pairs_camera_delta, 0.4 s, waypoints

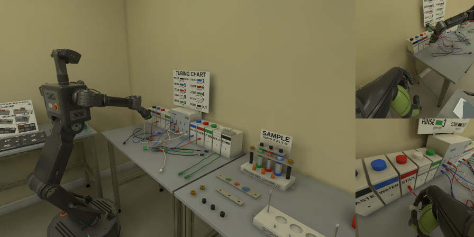R -281 4 1783, 0 72 69, 96 20 -21, 2, tips 18 34 106, 19 56 108, 6 45 63, -10 43 56, -22 42 51. L -806 -149 1861, 15 98 -14, -95 10 -30, 17, tips 17 -25 106, 17 -70 108, 6 -43 74, -10 -41 66, -21 -39 60. Base. Camera 1445, -1 -96 -28

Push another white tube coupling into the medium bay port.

R: position x=+43 y=+24 z=-58 rotation rx=+5.6 ry=+20.8 rz=+17.0 grip=-2 thumb thumb_x=+2 thumb_y=+16 thumb_z=-9 index index_x=+2 index_y=-15 index_z=-10 middle middle_x=+0 middle_y=-1 middle_z=+0 ring ring_x=+0 ring_y=+0 ring_z=+0 little little_x=+1 little_y=+0 little_z=+0 | L: position x=+0 y=+0 z=+0 rotation rx=+0.1 ry=+0.0 rz=+0.0 grip=+1 thumb thumb_x=+0 thumb_y=+0 thumb_z=+0 middle middle_x=+0 middle_y=+0 middle_z=+0 ring ring_x=+0 ring_y=+0 ring_z=+0 little little_x=+0 little_y=+0 little_z=+0 | base forward=+0 left=+0 turn_left=+0.0
